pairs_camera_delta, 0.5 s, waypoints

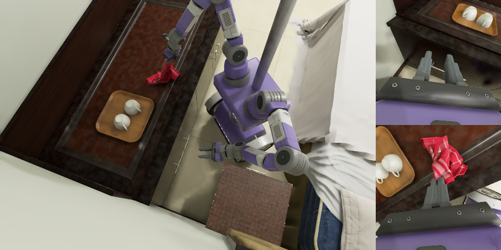R -116 -389 1356, -27 30 91, 66 -63 40, 2. L 75 157 1233, -86 12 50, 8 -93 36, 30. Camera 1478, -8 -37 -93

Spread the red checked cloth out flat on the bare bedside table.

R: position x=+18 y=+60 z=-100 rotation rx=-4.8 ry=+4.4 rz=+8.7 grip=-2 | L: position x=+0 y=+0 z=+0
